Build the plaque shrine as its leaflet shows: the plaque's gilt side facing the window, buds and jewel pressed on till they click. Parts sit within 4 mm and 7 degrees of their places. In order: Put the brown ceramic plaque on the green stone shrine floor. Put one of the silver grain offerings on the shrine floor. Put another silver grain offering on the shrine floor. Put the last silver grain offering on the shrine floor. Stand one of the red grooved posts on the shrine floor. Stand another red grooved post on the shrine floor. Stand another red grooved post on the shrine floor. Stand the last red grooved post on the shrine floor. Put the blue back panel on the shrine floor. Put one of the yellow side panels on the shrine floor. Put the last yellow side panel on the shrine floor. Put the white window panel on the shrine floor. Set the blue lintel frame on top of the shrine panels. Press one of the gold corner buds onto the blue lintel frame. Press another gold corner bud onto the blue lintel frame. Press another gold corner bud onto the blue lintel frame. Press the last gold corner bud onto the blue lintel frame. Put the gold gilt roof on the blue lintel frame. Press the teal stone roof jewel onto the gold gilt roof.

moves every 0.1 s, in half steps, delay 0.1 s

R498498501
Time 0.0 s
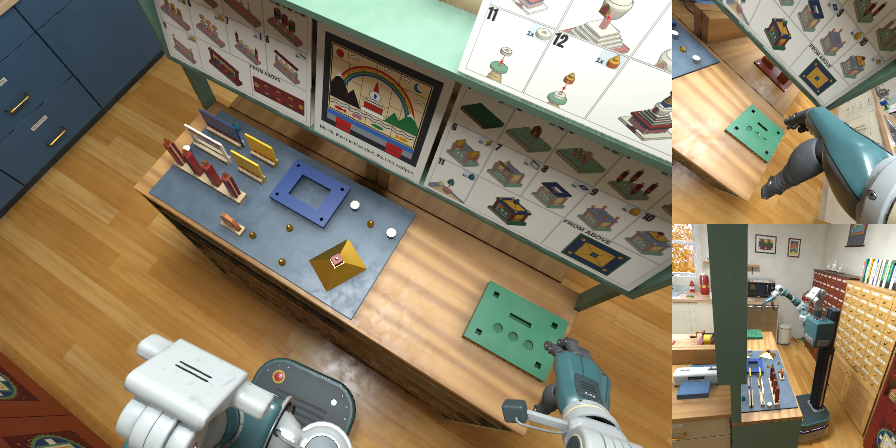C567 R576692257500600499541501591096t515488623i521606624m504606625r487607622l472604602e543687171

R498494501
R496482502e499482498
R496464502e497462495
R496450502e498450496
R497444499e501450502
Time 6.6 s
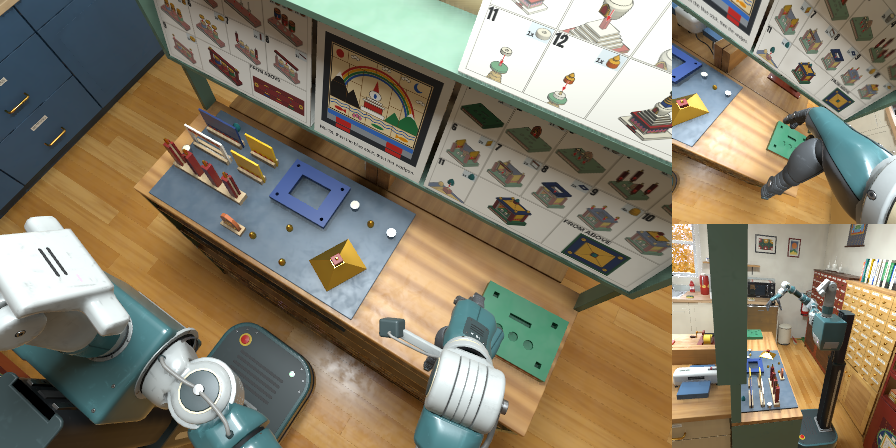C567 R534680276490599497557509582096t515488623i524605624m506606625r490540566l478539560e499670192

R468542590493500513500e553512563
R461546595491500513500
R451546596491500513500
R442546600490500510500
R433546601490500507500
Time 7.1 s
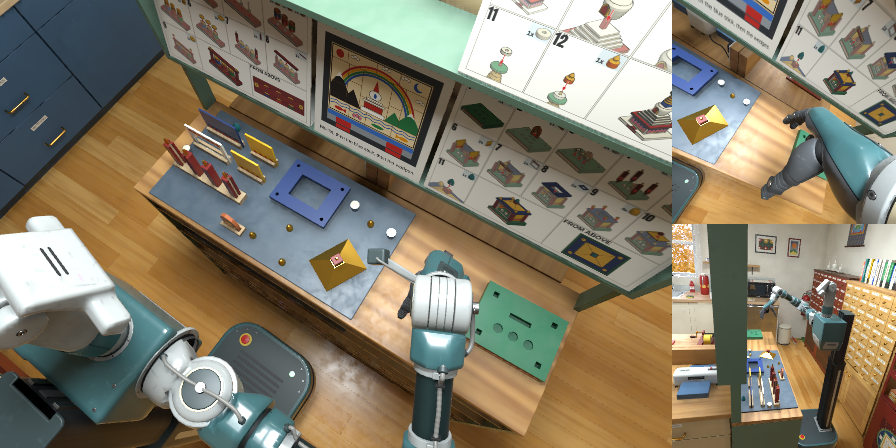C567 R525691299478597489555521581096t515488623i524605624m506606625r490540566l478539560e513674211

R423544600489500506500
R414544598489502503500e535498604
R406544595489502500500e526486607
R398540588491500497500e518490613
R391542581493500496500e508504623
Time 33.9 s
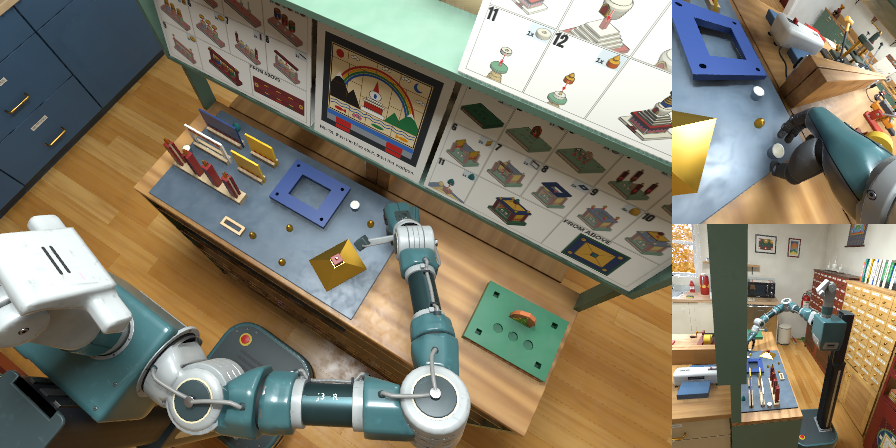C567 R522749347500600500493500600038t515520625i524573626m506573625r490540566l479539560e524669247

R497510500
hold
R496502499
hold
hold
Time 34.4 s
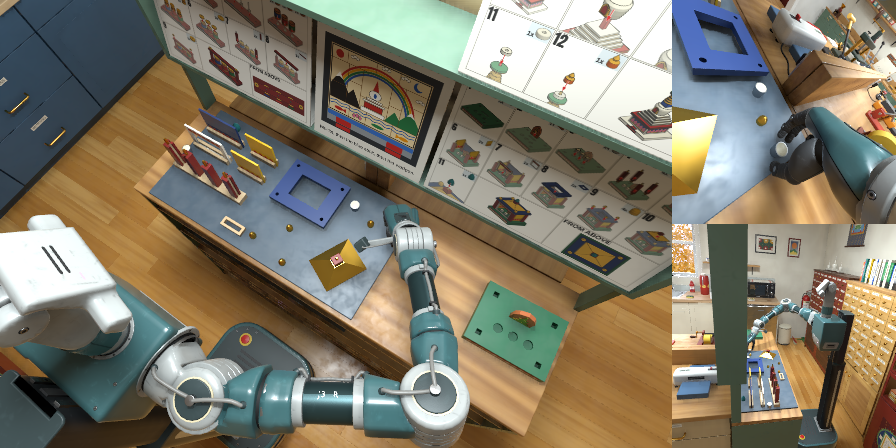C567 R522751347500600500493500600038t515520625i524573626m506573625r490540566l479539560e524670248

hold
Rt500507500i500495500m500495500
hold
Rt500507500i500494500
Rt500506500i500494500m500495500
Rt500505500i500494500m500495500
Rt500505500i500494500
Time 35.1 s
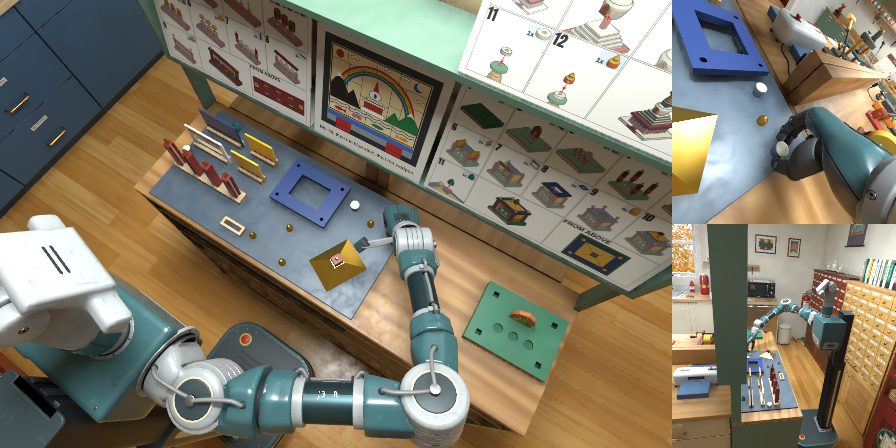C567 R522751347500600500493500600025t515528625i524567626m506568625r490540566l479539560e524670248

Rt500501499i500499499m500495500
Ri500499499m500495500
Rm500498500
Rt500507499i499496500r500501499
Rt500509499m500500499r500500497l500500497
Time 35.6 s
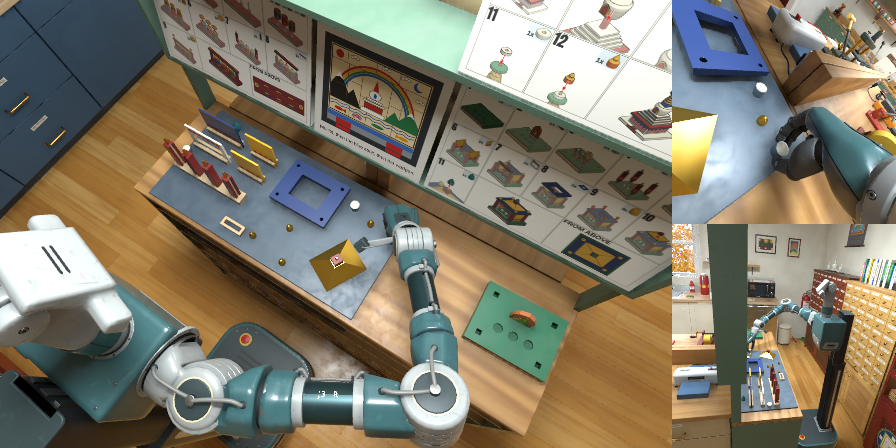C567 R522751347500600500493500600020t515528624i524564625m506562626r490540566l479539560e524670248

Rt500508499
Rm500498499r500500497
R499492499i500495499r500500497l500500498
R500480494l501501498
R505474483500502500500r500501498l501501498
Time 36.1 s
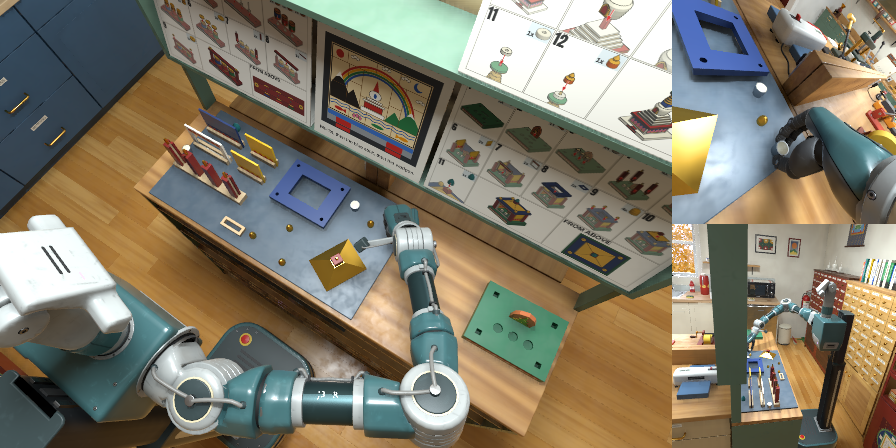C567 R522750347500600500493500600018t515530625i524564626m507563625r490540562l478540557e524670248

R513476468500506500500t501507498l500501498
R520482458500514500500r500501498
R522486453500522500500t502507498r500501498
R525488450500528500500i499495498
R528490444500534500500r500501499
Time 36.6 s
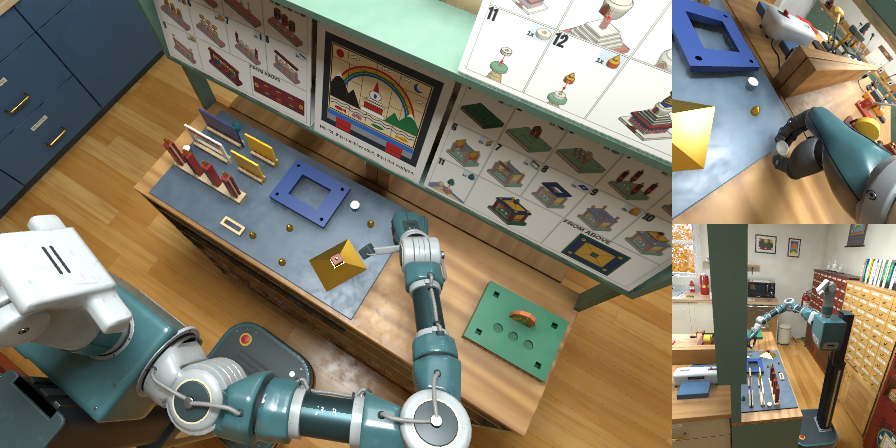C567 R526745339500600500502500600018t515531624i525563626m507563625r490541559l478541554e523669238

R532490440500540500500l501500499
R532490437500544500500
R533490435499548499500t501508498
R535490437499550499500m500497498r500501499
R536490441500550500500
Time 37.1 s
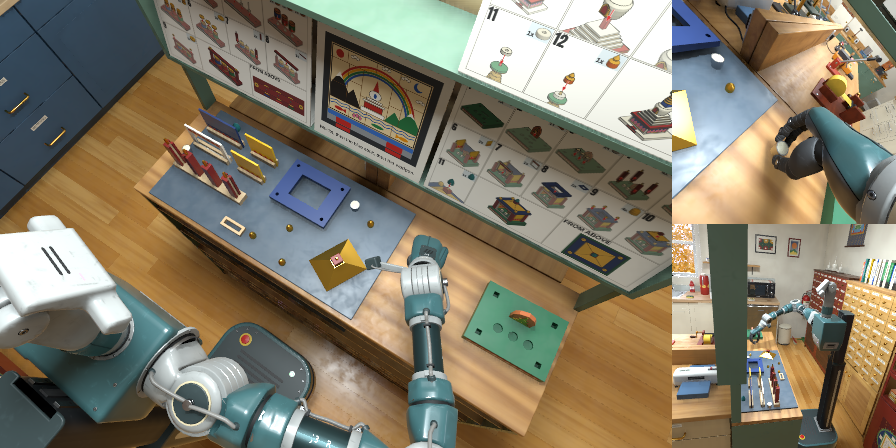C567 R535743324500600500538499593018t515530624i525563626m507563625r490542559l479541553e518673222

R536490444500550500500t502508498
R535492445499552499500
R536492446499552499500
R539492449500552500500
R541492451500552500500
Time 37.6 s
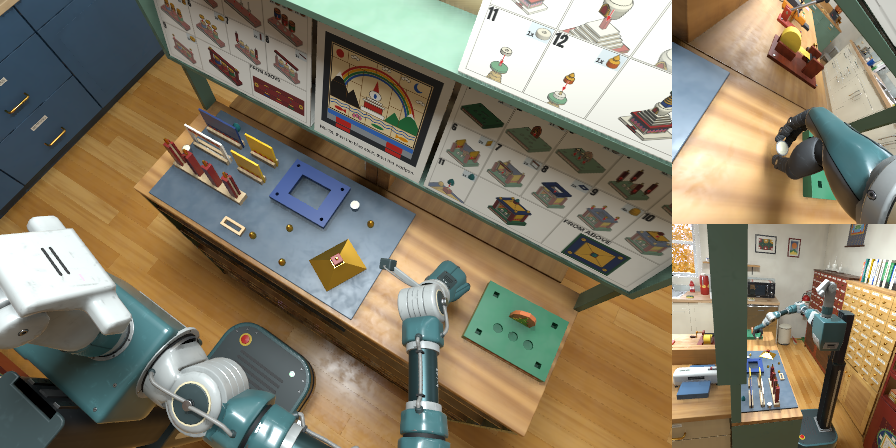C567 R546741309501600500575499566017t516530625i525563625m507563624r490543558l479541553e514676212

R544492450497550500500
R545490452497550500500
R548490452500552500500
R549490453500552500500
R554490454499548499500
